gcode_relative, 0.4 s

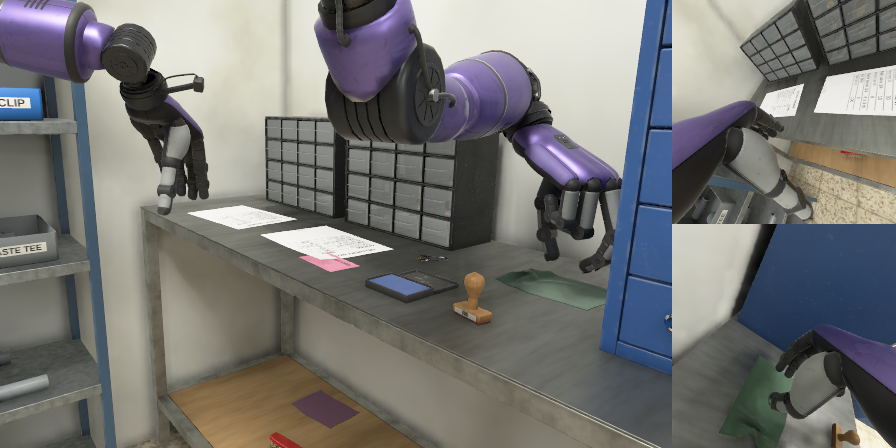R 610 -835 953, 0 0 -100, -75 -67 0, 51, tips 26 43 218, 41 120 219, 11 120 219, -18 70 115, -37 68 104. L 764 -26 1006, 0 0 -100, -100 0 0, 168, tips 26 19 216, 37 -182 218, 7 -183 219, -22 -184 213, -49 -181 180. Camera -349 -502 1207, 97 11 -22, 11 -99 1

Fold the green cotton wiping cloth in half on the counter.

T1 G91 G1 X-21.5 Y-20.4 Z-20.9 A0.2 B0.0 C0.6 S50.5
T2 G91 G1 X-0.1 Y0.0 Z0.0
